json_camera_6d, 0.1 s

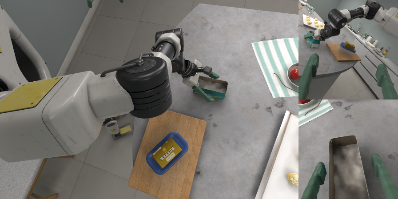R 281 -52 757, 77 39 51, -30 92 -25, 100. L -178 -410 702, 46 86 -22, -85 36 -38, 124. Camera 786, -15 -31 -94
{"right": {"position": [0.281, -0.052, 0.757], "rotation": [0.565, -0.043, -0.824, -0.297, 0.921, -0.252], "gripper": 0.100}, "left": {"position": [-0.178, -0.410, 0.702], "rotation": [0.250, -0.366, -0.896, -0.849, 0.361, -0.385], "gripper": 0.124}}

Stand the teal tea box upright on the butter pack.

{"right": {"position": [0.281, -0.052, 0.757], "rotation": [0.566, -0.043, -0.823, -0.296, 0.921, -0.252], "gripper": 0.060}, "left": {"position": [-0.178, -0.410, 0.702], "rotation": [0.250, -0.366, -0.896, -0.850, 0.361, -0.385], "gripper": 0.124}}
